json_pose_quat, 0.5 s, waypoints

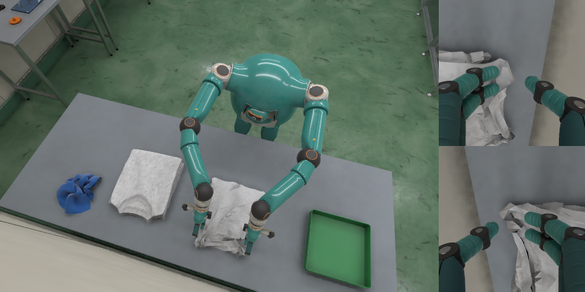R 775 -128 87, 49 0 -87, -87 0 -49, 30, tips 0 -24 146, 12 23 146, -12 24 146. L 781 98 89, 49 0 -87, 87 0 49, 30, tips 0 24 145, 12 -23 146, -12 -23 146. Base. Camera 925 5 1218, -45 -13 -88, -29 96 1
{"right": {"position": [0.775, -0.128, 0.087], "rotation": [0.179, -0.684, 0.684, -0.178], "gripper": 0.030, "thumb": [0.000, -0.024, 0.146], "index": [0.012, 0.023, 0.146], "middle": [-0.012, 0.024, 0.146]}, "left": {"position": [0.781, 0.098, 0.089], "rotation": [0.179, 0.684, 0.684, 0.180], "gripper": 0.030, "thumb": [0.000, 0.024, 0.145], "index": [0.012, -0.023, 0.146], "middle": [-0.012, -0.023, 0.146]}, "base": [0.000, 0.000, 0.000]}

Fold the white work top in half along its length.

{"right": {"position": [0.671, -0.171, 0.148], "rotation": [0.150, -0.691, 0.691, -0.150]}, "left": {"position": [0.673, 0.151, 0.147], "rotation": [0.151, 0.690, 0.691, 0.152], "gripper": 0.031, "thumb": [0.000, 0.025, 0.145], "index": [0.012, -0.024, 0.146], "middle": [-0.012, -0.024, 0.146]}}
